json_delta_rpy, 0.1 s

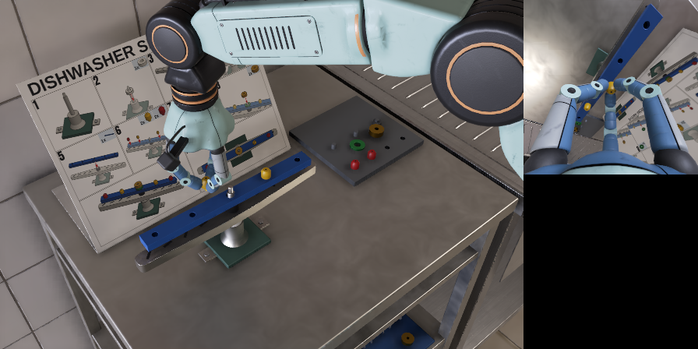R 480 362 168, 0 -1 -100, 97 25 0, 10, tips 0 -12 146, 12 6 146, -12 6 146. Camera -116 537 775, 66 -29 -70, -42 -91 -2

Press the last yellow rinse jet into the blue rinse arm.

{"arm": {"position": {"x": -1.5, "y": 7.8, "z": -5.9}, "rotation": {"roll": -0.1, "pitch": -0.2, "yaw": -0.4}, "grip": 0.00}}
